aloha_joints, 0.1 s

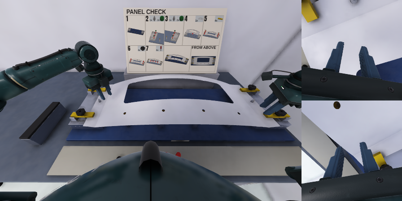R joints 54 86 -46 100 88 -98 123, 384 -490 164, 1 -1 -100, 94 -33 2, 31. L joints 83 47 -77 97 86 -98 -74, 486 226 148, 1 -1 -100, 83 -56 1, 31. Torso joints 360. Base. Head 0 46. Camera 110 0 493, 70 0 -72, 0 -100 0
[1.442, 0.812, -1.342, 1.691, 1.499, -1.704, -1.299, 0.28, 0.941, 1.500, -0.802, 1.753, 1.537, -1.704, 2.138, 0.28, 0.360, 0.000, 0.000, 0.000, 0.000, 0.798]

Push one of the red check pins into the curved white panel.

[1.428, 0.789, -1.330, 1.878, 1.521, -1.726, -1.028, 0.28, 0.934, 1.479, -0.789, 1.951, 1.566, -1.712, 2.032, 0.28, 0.360, 0.000, 0.000, 0.000, 0.000, 0.798]
